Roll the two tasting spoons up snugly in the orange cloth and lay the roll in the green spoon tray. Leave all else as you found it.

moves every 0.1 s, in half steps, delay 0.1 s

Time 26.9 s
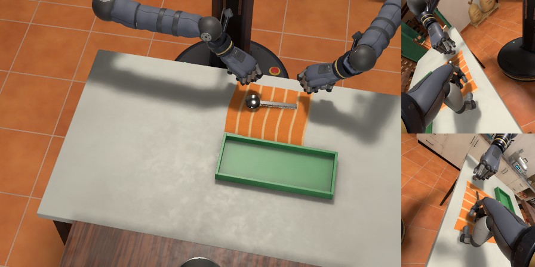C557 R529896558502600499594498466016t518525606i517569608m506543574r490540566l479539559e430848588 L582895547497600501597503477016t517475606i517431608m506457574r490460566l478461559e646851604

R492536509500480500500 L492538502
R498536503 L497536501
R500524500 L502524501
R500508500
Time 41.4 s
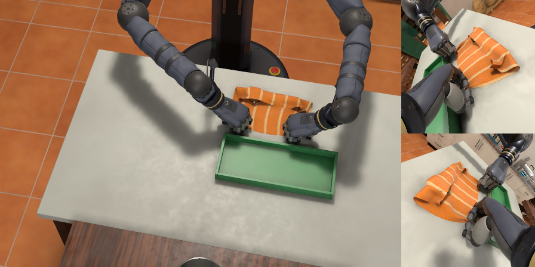C557 R524905520504600499597496477000t517536605i519552606m507544574r490540566l479539560e448856583 L568905510497600500597503477000t517464605i519447606m506457574r490460566l479461559e610856576

Rt501503501i500500501 Lt500497501
Rt501499500i500501501 Lt501497501i500498502
Rt501502499i500498499l500500499 Lt501496500
Rt501505498i501495498m500500497r500500497l500500497
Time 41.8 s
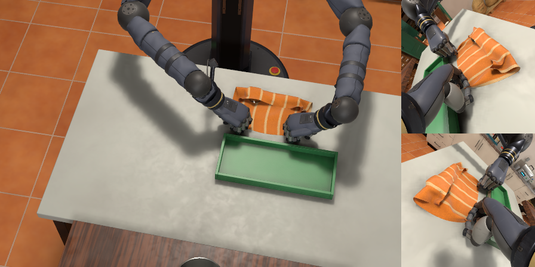C557 R524905520504600499597496477000t517537605i519552607m507544574r490540566l479539560e448856583 L568905510497600500597503477000t517462606i519447607m506457574r490460566l479461559e610856576

Rt501507497i501493497l501500497 Lt500496500
Ri501494498m500500497r500500497 Lt500496500
Rm500500497r500500497l501501498 Lt501500500i499500501
Rm500500497l501500498 Lt501497498i500503499m500500498r500500499l500500499
Rm500500497r500500497l500500498 Lt502494497i501506498m500500497r500500497l501500497
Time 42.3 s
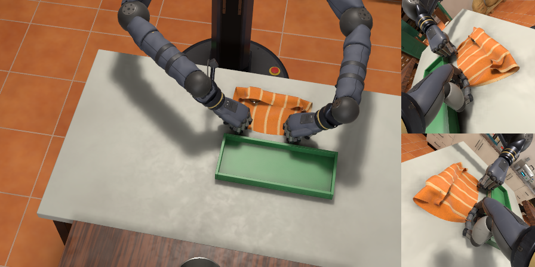C557 R524905520504600499597496477000t517537605i519551606m507544570r490540562l479539556e448856583 L568905510497600500597503477000t517461606i519446607m506456575r490460566l479461559e610855576

Rm500500497r500500497l500500498 Lt501492496i501506497m500500497
Rm500500497l500500498 Lm500500497r500500497
Rm500500497r499501497l500501498 Lm500500497r500500497l501500498
Rm500500497l500501498 Lm500500497l500500498
